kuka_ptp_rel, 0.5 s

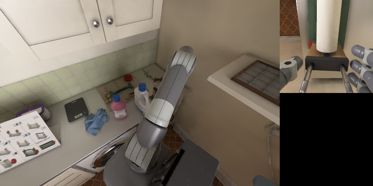R joints 80 54 8 63 -28 74 -74, 236 -686 160, 0 -2 -100, 95 -31 0, 90, tips 0 -57 176, 30 54 178, 0 56 179, -30 55 178. Torso joints 905. Base. Head -49 49. Camera -9 98 861, 43 -49 -76, -75 -66 0

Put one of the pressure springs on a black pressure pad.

PTP_REL {A1 -0.06, A2 -1.29, A3 -0.16, A4 -0.51, A5 -0.37, A6 2.17, A7 -1.02}
